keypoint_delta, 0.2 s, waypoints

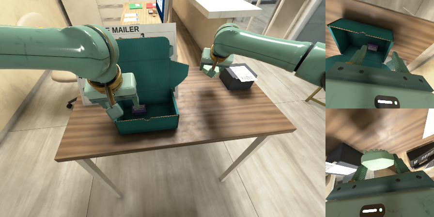R 215 364 567, 7 84 54, -98 -4 20, 69. L -120 316 293, 1 96 28, -99 5 -12, 72. Base. Head -8 48. Camera 460, 0 74 67, 100 0 0

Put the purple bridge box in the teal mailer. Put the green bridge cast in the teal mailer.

R513476460460527469485505479 L474496499525517511574467506 B500500500 E501500
